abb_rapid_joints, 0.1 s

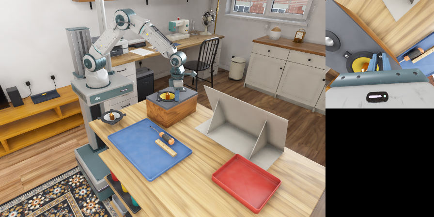R joints -23 40 1 85 1 54 149, 594 253 160, 0 0 -100, 81 -58 0, 15. Torso joints 555. Base. Camera 1314 -454 718, -65 54 -53, 64 77 0
MoveAbsJ [-23.0,39.6,0.5,85.2,0.9,54.5,148.6], vmax, fine, tool0;
g_MoveTo 14.9;
Set_torso [555.1];
Set_base [0.0,0.0,0.0];

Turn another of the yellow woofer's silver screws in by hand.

MoveAbsJ [-18.3,39.7,7.4,85.5,-4.6,54.5,124.9], vmax, fine, tool0;
g_MoveTo 22.9;
